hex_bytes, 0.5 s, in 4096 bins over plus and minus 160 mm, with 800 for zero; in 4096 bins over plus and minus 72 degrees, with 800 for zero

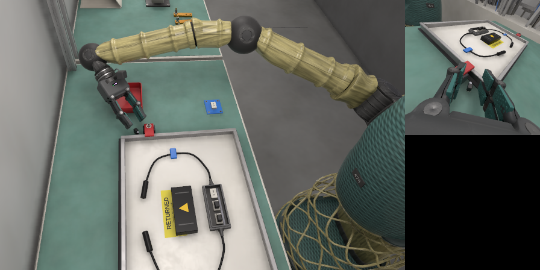R -151 752 657, 59 51 -62, -72 0 -69, 38. Camera 804, 7 78 63, 100 -9 0

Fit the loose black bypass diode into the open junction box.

71B8348C18068017FBD8F
